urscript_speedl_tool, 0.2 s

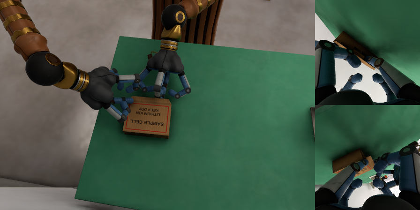R -115 639 287, 61 79 7, 75 -60 27, 24, tips 0 -9 182, 34 0 133, 0 35 132, -34 0 132. L -14 673 290, -18 57 -80, 17 82 55, 16, tips 0 2 179, 35 0 132, 0 -34 132, -34 0 132. Base. Camera 708, -3 93 38, 100 3 0

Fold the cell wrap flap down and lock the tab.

speedl(in_tool([0.038, 0.005, 0.007, 0.18, -0.39, 0.14]), a=5) # right
rq_move(212) # right
set_thumb([0.000, 0.018, -0.004]) # right
set_index([0.000, 0.000, 0.000]) # right
set_middle([0.000, 0.000, 0.000]) # right
set_ring([0.000, 0.000, 0.000]) # right
speedl(in_tool([0.000, 0.000, 0.000, 0.00, 0.00, 0.00]), a=5) # left
rq_move(233) # left
set_thumb([0.000, 0.000, 0.005]) # left
set_index([0.000, 0.000, 0.000]) # left
set_middle([0.000, 0.000, 0.000]) # left
set_ring([0.000, 0.000, 0.000]) # left
set_base([0.000, 0.000, 0.00])
